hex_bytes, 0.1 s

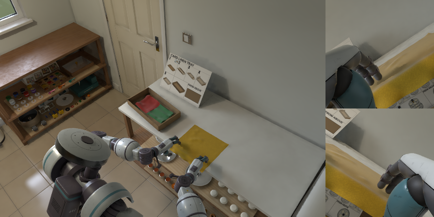R 155 1496 951, 37 81 45, 52 -58 63, 76, tips 21 10 153, 30 106 155, 6 106 154. L -10 1498 1107, 43 81 40, -59 59 -55, 76, tips 22 -10 153, 30 -106 154, 6 -106 155. Base. Camera 2293, -4 71 71, 100 6 0

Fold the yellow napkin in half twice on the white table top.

7FB8237FE8008008006A57F37E980080D80B8008007F28007F87D780780080080064A800824800800800800800800800800800800
